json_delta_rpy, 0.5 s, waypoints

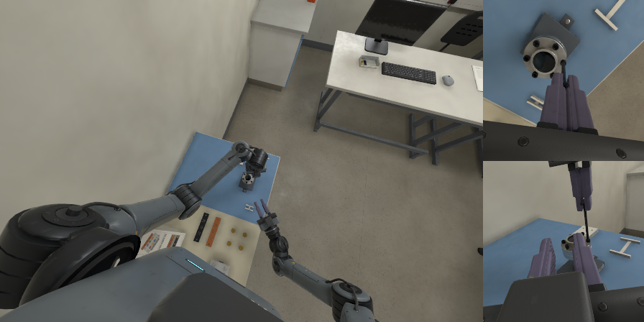R 309 -21 181, 61 79 0, 79 -61 0, 24. L 435 71 184, 0 0 -100, 59 -81 0, 4. Base. Camera 207 25 1013, 29 16 -94, 47 -88 0

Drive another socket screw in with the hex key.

{"right": {"position": {"x": -0.4, "y": 0.3, "z": 0.1}}, "left": {"position": {"x": -1.7, "y": 1.7, "z": 7.5}, "rotation": {"roll": 0.0, "pitch": 0.0, "yaw": 34.6}, "grip": 0.00}, "base": {"forward": 0.0, "left": -0.2, "turn_left": 0.0}}
